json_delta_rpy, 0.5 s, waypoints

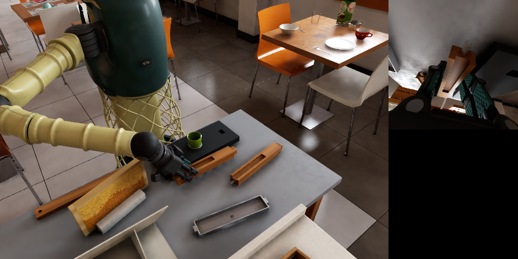R 741 -103 63, -2 57 -82, -100 -3 0, 40. Base. Camera 1356 -397 810, -68 37 -64, 51 86 -5

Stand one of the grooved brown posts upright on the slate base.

{"arm": {"position": {"x": -10.9, "y": 20.4, "z": 105.8}, "rotation": {"roll": -0.7, "pitch": 18.9, "yaw": -24.5}, "grip": 0.18}, "base": {"forward": 0.2, "left": 0.0, "turn_left": 0.0}}
